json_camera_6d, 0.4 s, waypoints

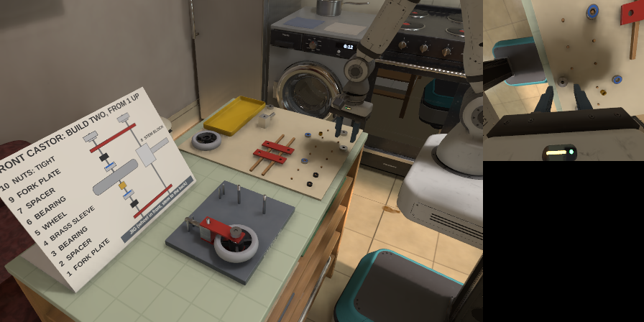R 327 -80 1106, 1 81 59, -79 -36 50, 40. Camera 1453, -1 -81 -59
{"arm": {"position": [0.327, -0.080, 1.106], "rotation": [-0.617, 0.469, -0.632, -0.787, -0.362, 0.499], "gripper": 0.040}}

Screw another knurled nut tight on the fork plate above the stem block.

{"arm": {"position": [0.328, -0.049, 1.126], "rotation": [-0.617, 0.469, -0.632, -0.787, -0.362, 0.499], "gripper": 0.040}}
